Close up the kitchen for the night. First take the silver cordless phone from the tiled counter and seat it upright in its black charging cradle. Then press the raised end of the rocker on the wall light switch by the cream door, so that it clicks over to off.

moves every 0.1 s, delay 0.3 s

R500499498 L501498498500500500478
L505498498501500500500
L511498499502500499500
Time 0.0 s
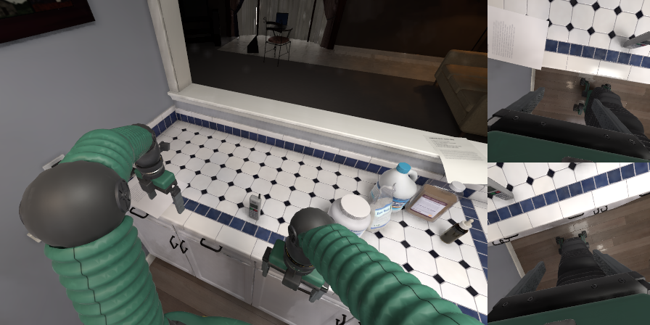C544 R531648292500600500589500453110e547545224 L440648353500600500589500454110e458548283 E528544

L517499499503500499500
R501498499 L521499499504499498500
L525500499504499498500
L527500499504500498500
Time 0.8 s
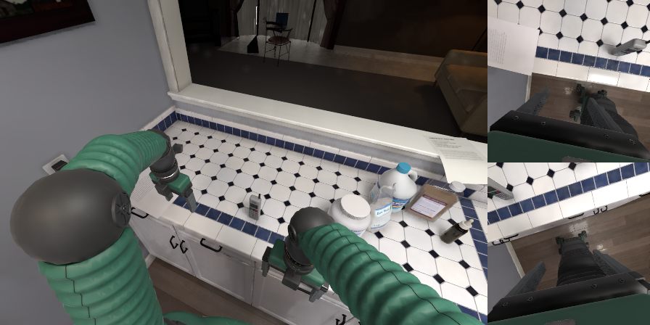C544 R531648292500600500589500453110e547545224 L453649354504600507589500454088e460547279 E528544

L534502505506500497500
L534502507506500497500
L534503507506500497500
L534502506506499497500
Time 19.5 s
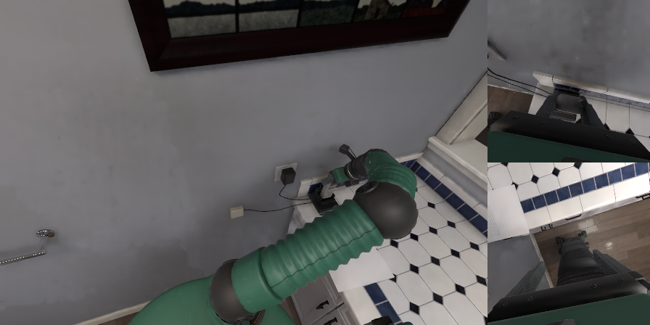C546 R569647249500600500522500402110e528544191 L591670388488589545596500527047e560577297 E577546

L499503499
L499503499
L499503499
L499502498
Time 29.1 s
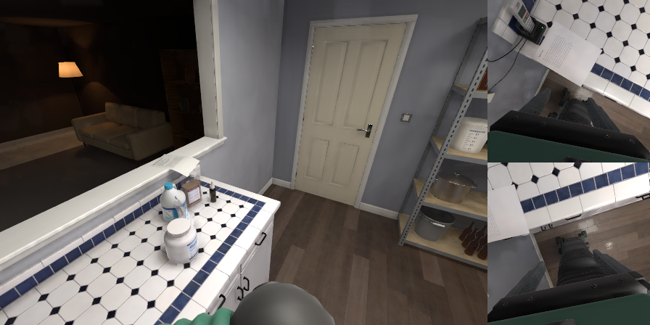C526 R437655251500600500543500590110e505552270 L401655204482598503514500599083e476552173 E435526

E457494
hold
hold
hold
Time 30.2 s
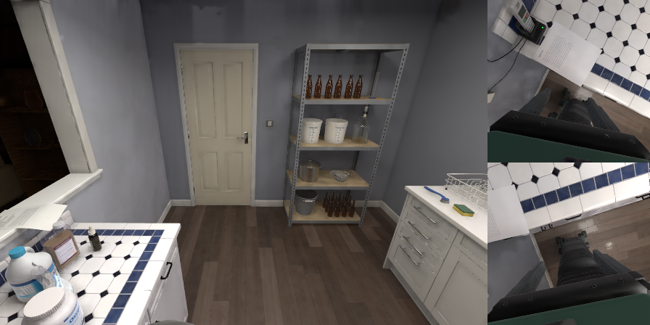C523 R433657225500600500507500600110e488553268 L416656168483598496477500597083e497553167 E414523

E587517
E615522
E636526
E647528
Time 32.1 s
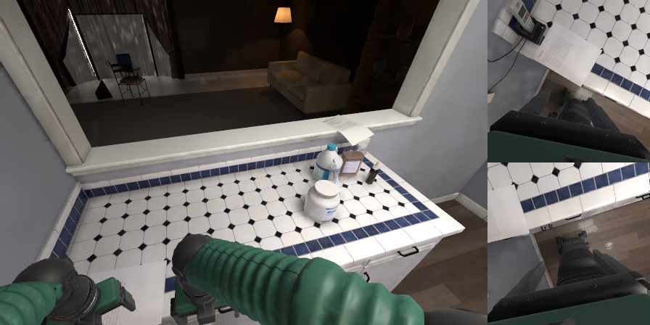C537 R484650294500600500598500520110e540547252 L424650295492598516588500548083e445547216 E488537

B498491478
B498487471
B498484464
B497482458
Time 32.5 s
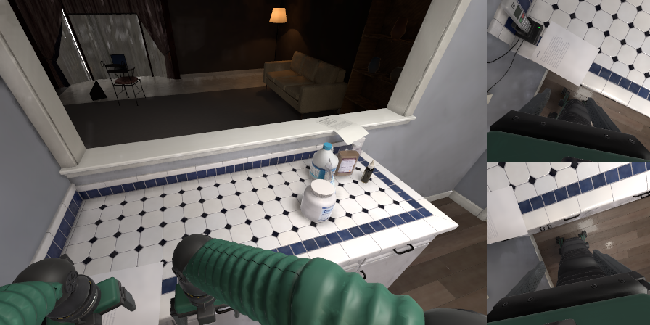C537 R484650294501600500598500520110e541547252 L425650295492598516588500548083e446547216 E488537

B496481453
B496478448
B496476442
B495474437
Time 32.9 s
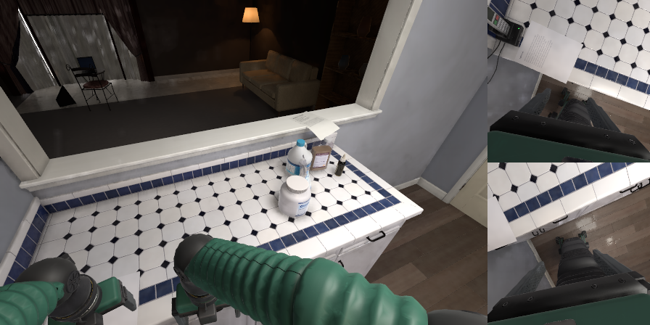C537 R484650294500600500598500520110e543547251 L425650295492598515588500548083e447547217 E488537

B494472433
B494470429
B494469426
B494468424
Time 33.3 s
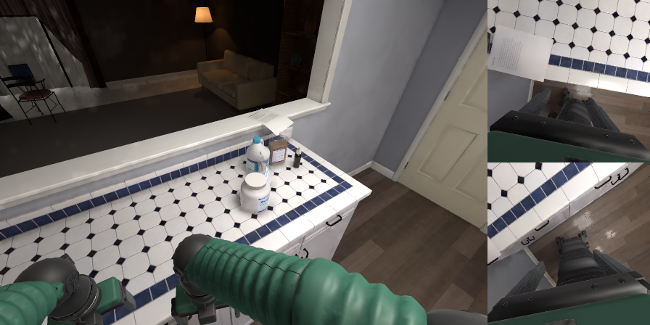C537 R484650294500600500598500520110e541547252 L425650295492598515588500548083e446547216 E488537

B493467421
B493466420
B493466419
B493466418
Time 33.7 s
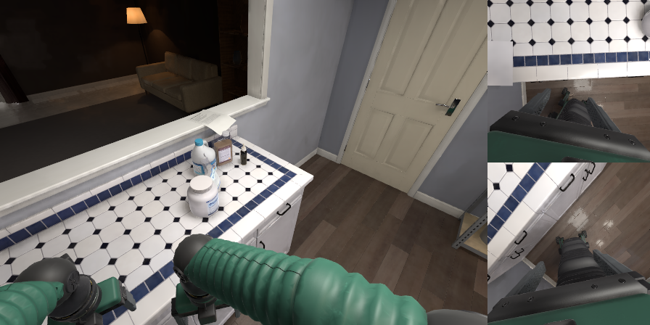C537 R484650294500600500598500520110e540547252 L425650295491598515588500548083e445547216 E488537

B493466419
B493467420
B493468421
B493468424
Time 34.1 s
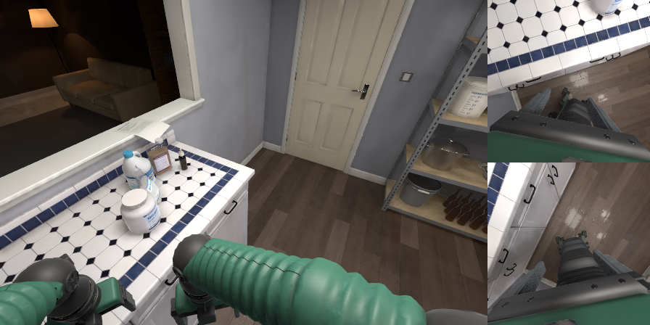C537 R484650294500600500598500520110e540547251 L424650295491598515588500548083e445547216 E488537

B494469426
B494470429
B494472433
B495474437
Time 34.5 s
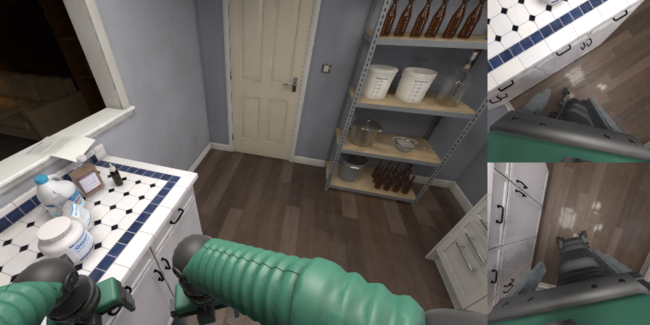C537 R484650294500600500598500520110e540547251 L424650295491598515588500548083e445547216 E488537

B496476442
B496477447
B496480453
B497483458
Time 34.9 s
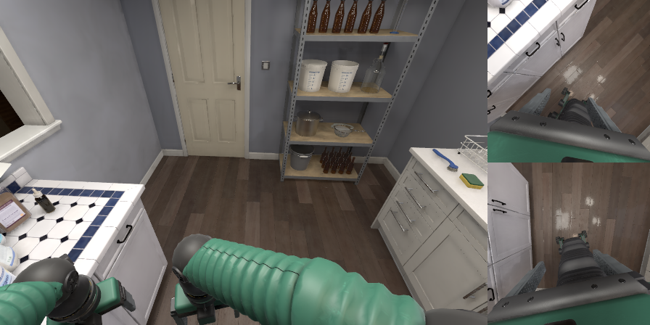C537 R483650294500600500598500520110e539547252 L424650295491598515588500548083e444547216 E488537

B498485464
B498487471
B498490478
B499494484
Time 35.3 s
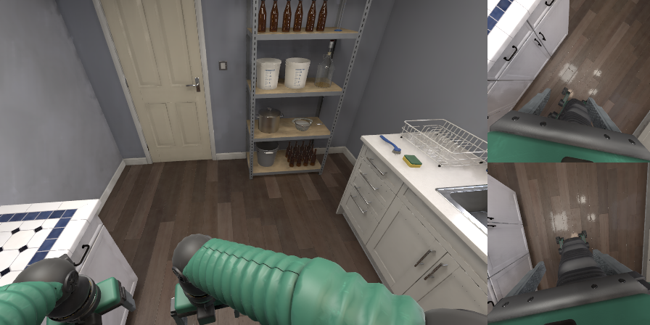C537 R483650294500600500598500520110e539547252 L424650295491598515588500548083e444547216 E488537

B500497491
hold
B503500500
B509501500
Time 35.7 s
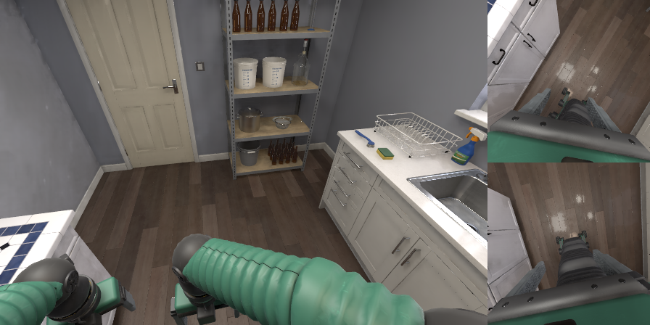C537 R483650294500600500598500520110e538547252 L424650295491598515588500548083e444547216 E488537

B514501500
B519501500
B524502500
B529503500
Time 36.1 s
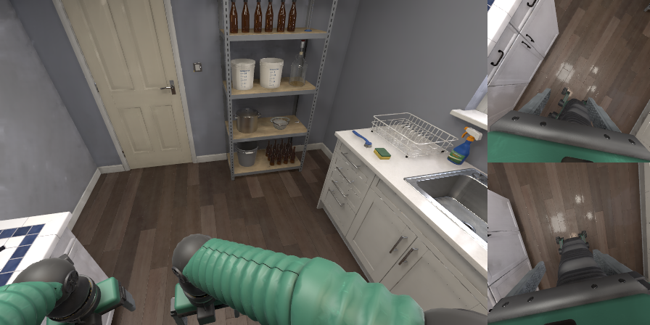C537 R483650295500600500598500520110e539547253 L424650296491598516588500548083e444547217 E488537

B534503500
B538503500
B542503499
B547503499
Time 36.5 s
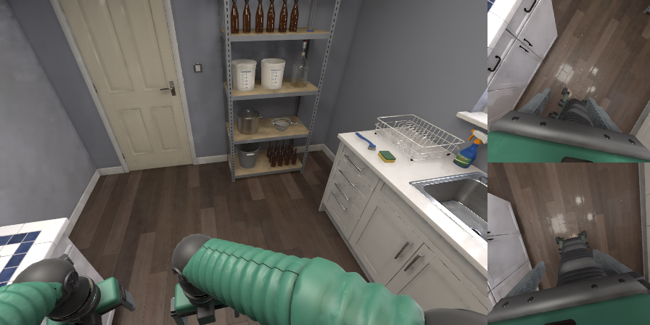C537 R483650295500600500598500520110e539547255 L424650295491598516588500548083e444547219 E488537

B551504499
B554505499
B557505500
B560504500
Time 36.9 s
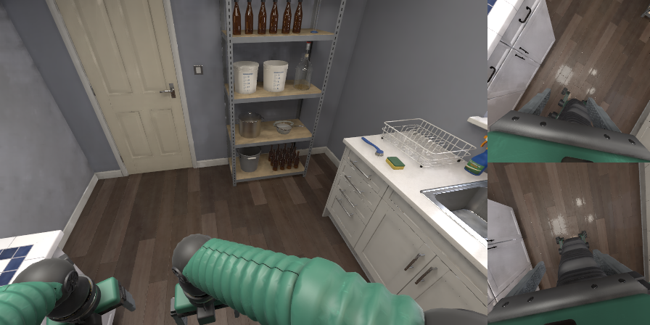C537 R484650295500600500598500520110e540547253 L424650295492598516588500548083e445547217 E488537

B563504499
B565505499
B567506499
B569506499
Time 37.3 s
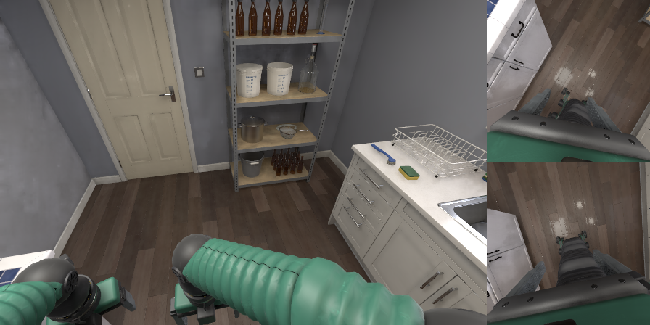C537 R484650295500600500598500520110e540547252 L424650295492598516588500548083e445547217 E488537

B570505499
B571505499
B571506499
B571506499
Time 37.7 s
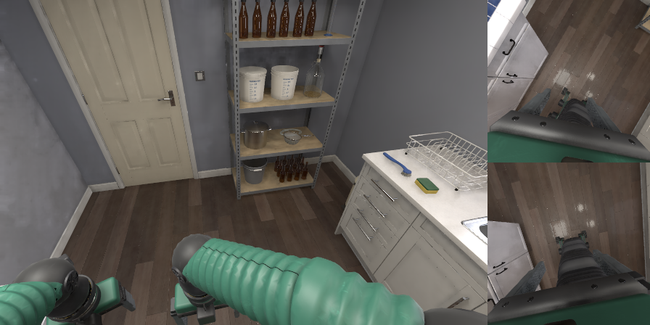C537 R484650294500600500598500520110e538547256 L424650295492598516588500548083e444547220 E488537

B572505499
B571505499
B570506499
B569506499
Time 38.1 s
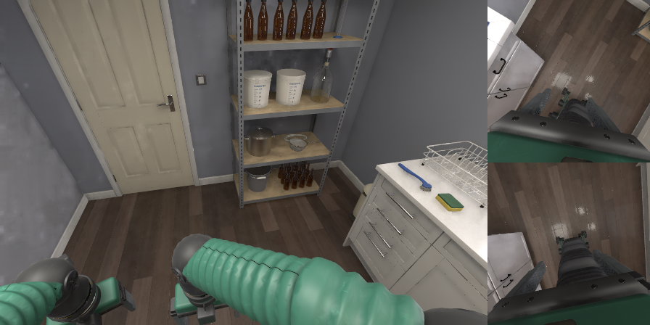C537 R484650294500600500598500520110e539547252 L424650295492598516588500548083e445547216 E488537

B567505499
B565505499
B562505499
B559504499
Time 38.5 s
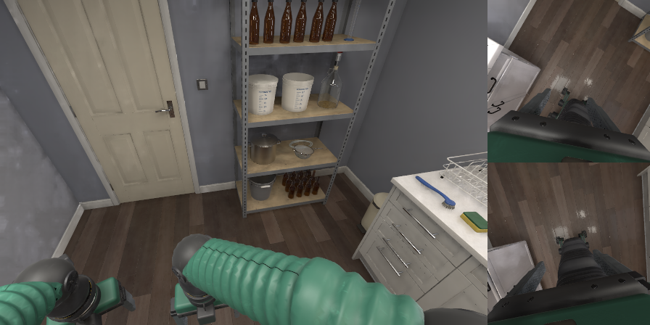C537 R484650294500600500598500520110e540547252 L424650295492598515588500548083e445547216 E488537

B557504499
B554504499
B550504499
B546504499
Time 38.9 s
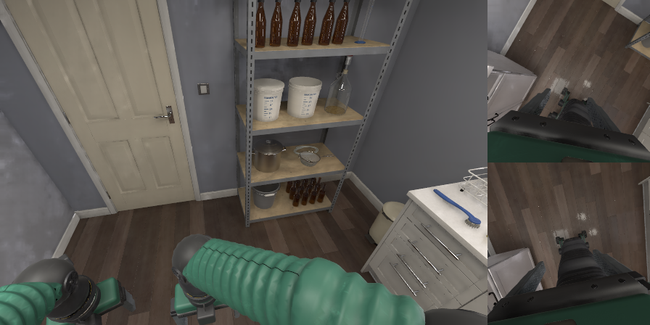C537 R484650294500600500598500520110e540547251 L424650295492598515588500548083e445547216 E488537

B542504500
B538503500
B533502499
B528502499
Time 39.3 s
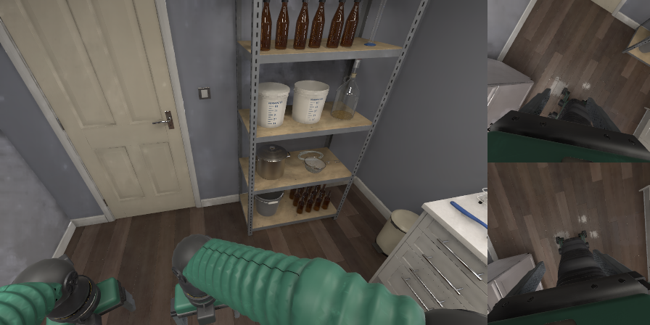C537 R484651294500600500598500520110e539547253 L424650295492598515588500548083e444547217 E488537

B524502500
B519501500
B513501500
B508501500
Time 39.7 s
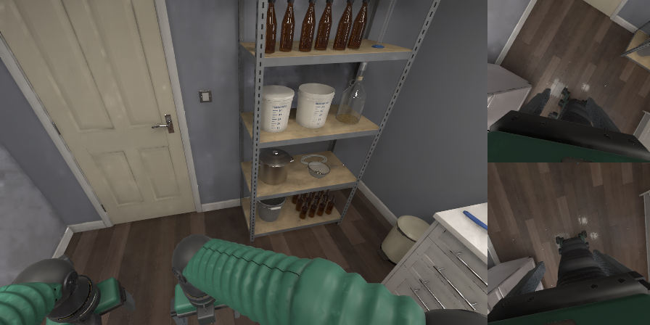C537 R484651294500600500598500520110e540547251 L424650295492598515588500548083e445547215 E488537

B504501500
B503500500
B506500500
B512501500
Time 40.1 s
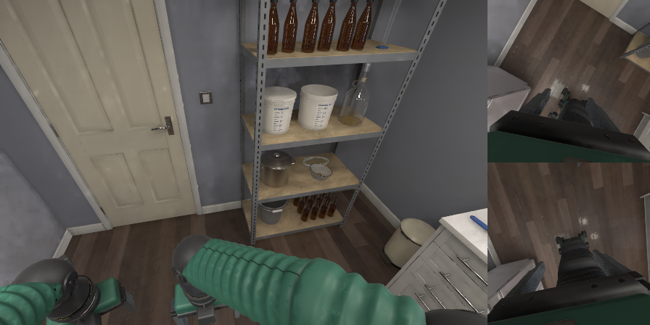C537 R484650294500600500598500520110e540547251 L424650295492598515588500548083e445547215 E488537

B517502500
B522502500
B527502500
R500499500 B532502500
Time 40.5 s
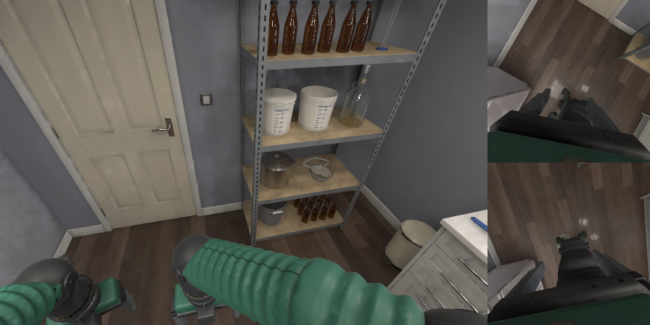C537 R483650295500600500598500520110e539548254 L424650296491598516588500548083e444547218 E488537

B536503500
B541503500
B545503500
B549504500
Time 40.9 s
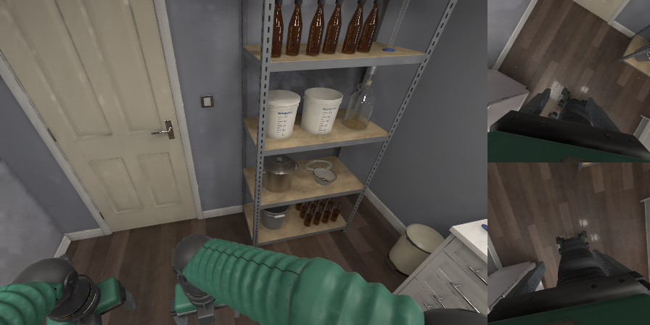C537 R484650295500600500598500520110e540547253 L424650295492598516588500548083e445547217 E488537

B553504500
B556504500
B559505500
B562505500
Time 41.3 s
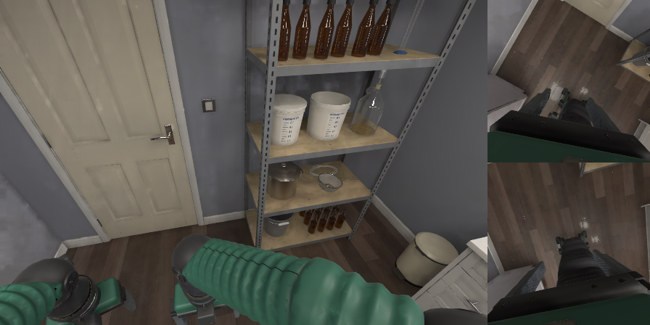C537 R483650295500600500598500520110e539547253 L424650295491598516588500548083e444547217 E488537

B565505500
B567505500
B568506500
B569506500
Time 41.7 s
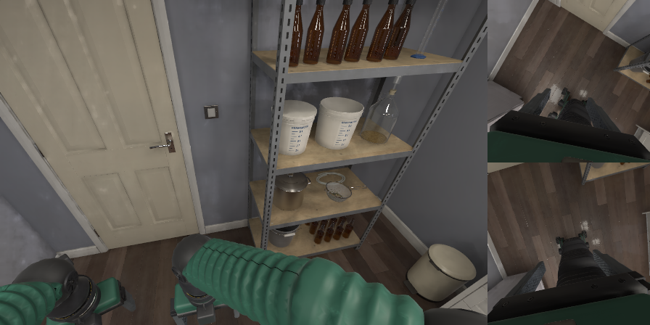C537 R483650295500600500598500520110e539547252 L424650295491598516588500548083e445547217 E488537

B571506500
B572505500
B572505500
B571506500
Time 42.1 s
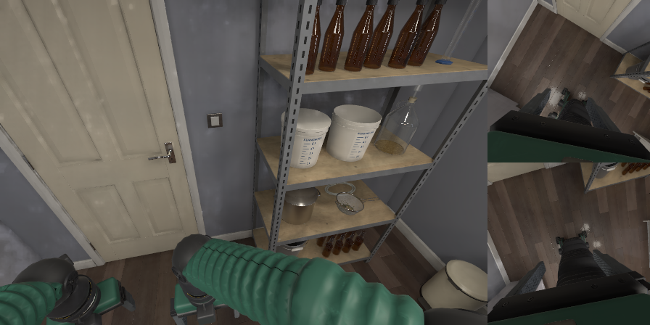C537 R483650294500600500598500520110e539547252 L424650295491598516588500548083e445547216 E488537

B571506500
B570505500
B569505500
B568506500
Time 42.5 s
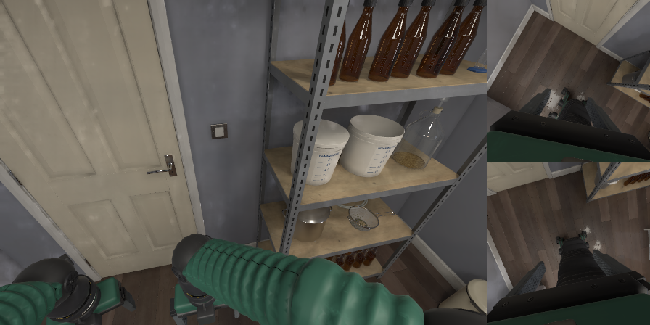C537 R483650294500600500598500520110e538547256 L424650295492598515588500548083e444547220 E488537

B566505500
B563505500
B560505500
B557505500
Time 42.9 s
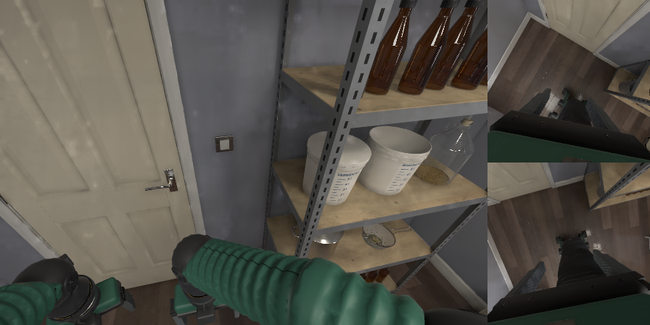C537 R484650294500600500598500520110e539547252 L424650295492598516588500548083e445547216 E488537

B554504500
B551504500
B548504500
B543503500
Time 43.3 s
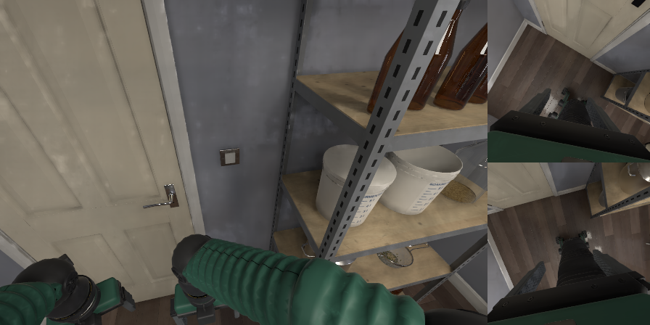C537 R484650294500600500598500520110e540547251 L424650295492598515588500548083e445547215 E488537

B538503500
B534503500
B530502500
B525501500
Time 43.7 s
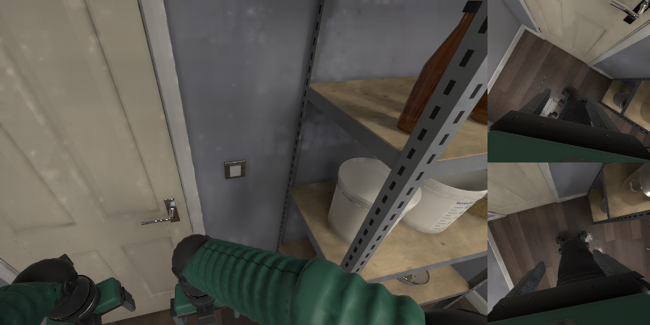C537 R484651294500600500598500520110e540547251 L424650295492598515588500548083e445547215 E488537

B520502500
B515502500
B510501500
hold
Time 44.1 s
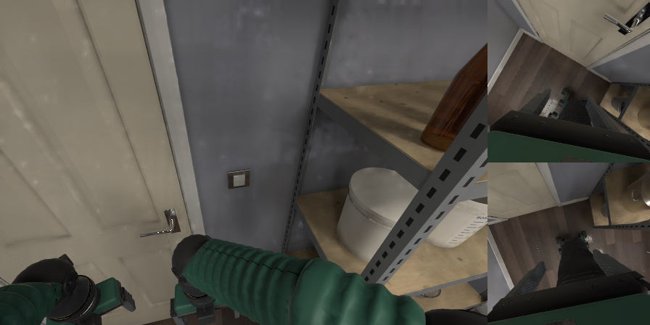C537 R484650294500600500598500520110e540547251 L424650295492598515588500548083e445547215 E488537

hold
hold
hold
hold
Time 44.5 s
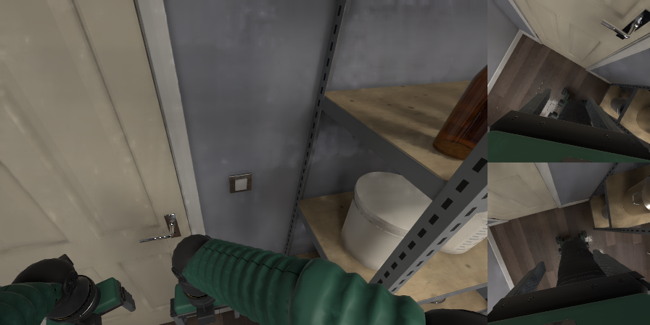C537 R484651294500600500598500520110e540547251 L424650295492598515588500548083e445547215 E488537

hold
hold
hold
R502498504502500501500
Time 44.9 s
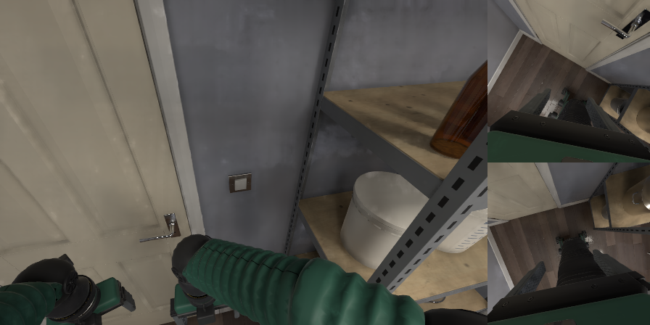C537 R484650294500600500598500520110e539547252 L424650295492598516588500548083e445547216 E488537

R502498511505500501500
R503498516506500501500
R503498518507500502500
R504497521508500502500
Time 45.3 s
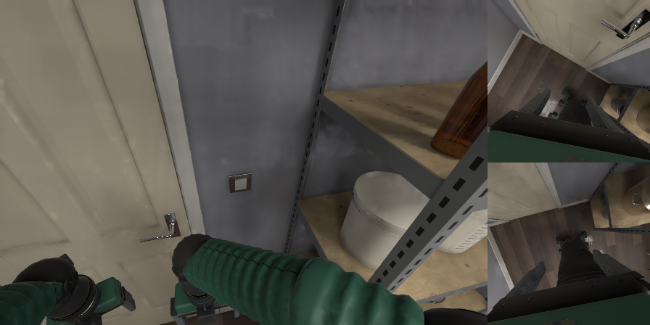C537 R484650296500600502598500520110e540547252 L424650295492598516588500548083e445547216 E488537

R505496523509500502500
R504496525510500502500
R504497527511500502500
R504497528512500502500
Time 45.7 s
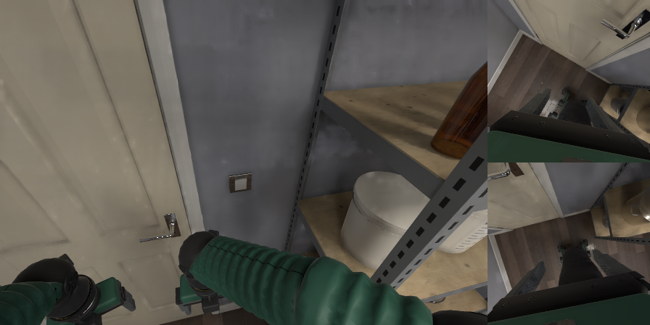C537 R485650303498599511598500520110e541547252 L424650295492598516588500548083e445547216 E488537

R504497529512500503500
R504496530513500503500
R504496531513500503500
R504495532513500503500
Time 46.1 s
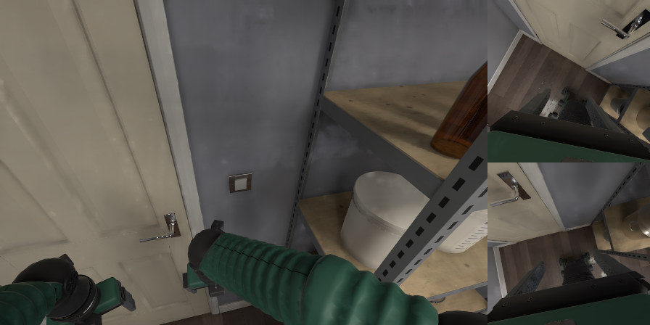C537 R486649317495596528598500520110e542547251 L424650295492598516588500548083e445547216 E488537

R504494534514500503500
R504495534514500503500
R503496532513500503500
R503495531513500503500
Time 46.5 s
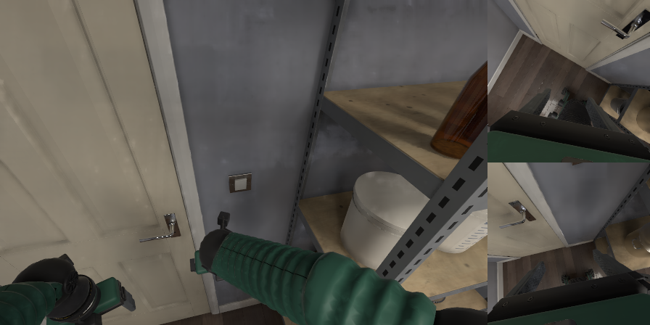C537 R487648329491590542598500520110e541547252 L424650295492598516588500548083e445547216 E488537

R503494531514500503500
R503494530513500503500
R504493528513500502500
R505493527512500502500
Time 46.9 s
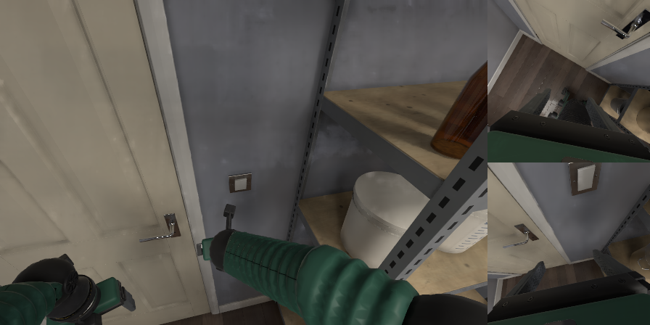C537 R488647343488580558598500520110e539548255 L424650295492598516588500548083e445547216 E488537

R504494525512500503500
R504494524511500503500
R503493522510500502500
R503494520509500502500
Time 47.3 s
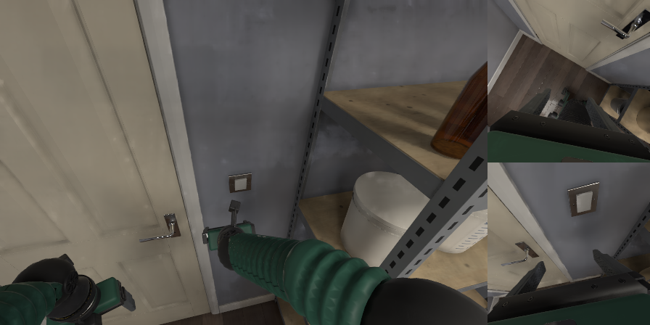C537 R490645356485568571598500520110e536549258 L424650295492598516588500548083e445547216 E488537

R503495518509500502500
R503495515508500502500
R503496512506500502500
R502496507
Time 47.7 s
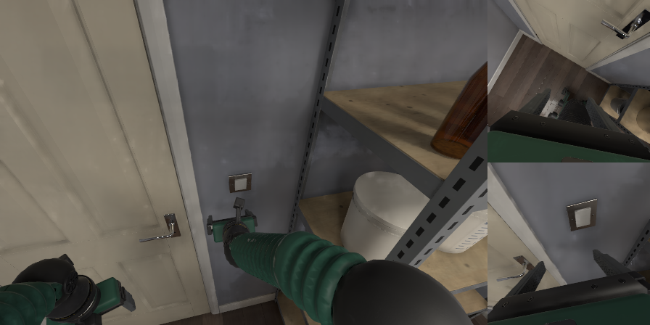C537 R491644366484558580598500520110e533551263 L424650295492598516588500548083e445547216 E488537

hold
hold
hold
hold
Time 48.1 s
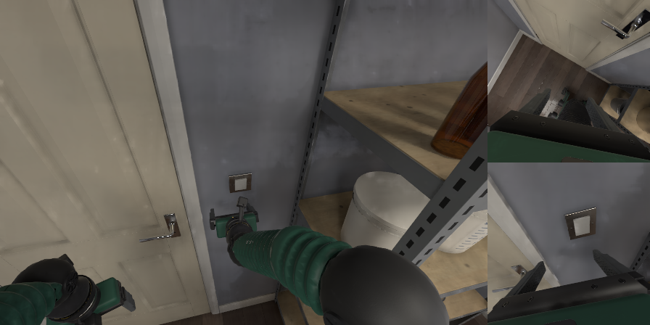C537 R492643371482550585598500520110e532552267 L424650295492598516588500548083e445547216 E488537

hold
R502498498
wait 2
R501498499
hold
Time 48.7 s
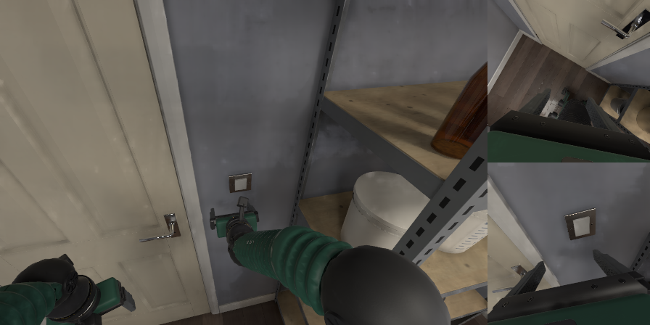C537 R492642371482550585598500520110e533552267 L424650295492598516588500548083e445547216 E488537

R501498500501500500460
R502497501501500500460
R504496504500500500460
R506495507500500500460
R507495509500500500460
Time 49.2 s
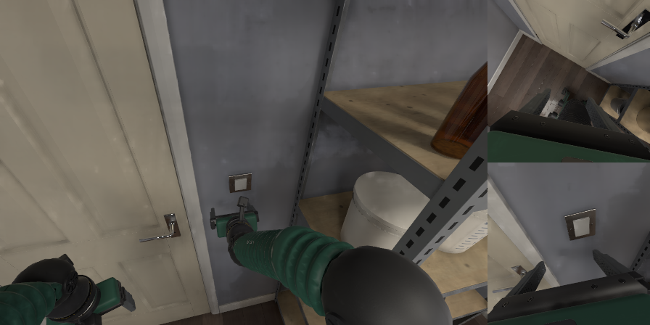C537 R492642371482550585598500520095e533552267 L424650295492598516588500548083e445547216 E488537

R508495510500500500460
R508494511500499500460
R508494511500499500470
R508493511e506501506
